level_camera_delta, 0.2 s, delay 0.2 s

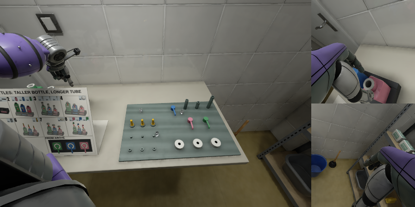R 541 147 -28, 0 100 0, 60 0 80, 96, tips 15 -12 123, 21 106 124, 4 106 125, -13 107 122. L -449 371 518, 0 100 0, 81 0 -58, 28, tips 15 -18 125, 15 -78 126, 7 -43 74, -10 -41 66. Base. Head 37 46. Camera 556, 0 71 70, 100 0 0

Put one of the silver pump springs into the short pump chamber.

R500500500 L600515498499515500476t500487498i501517498m500500500r500500499
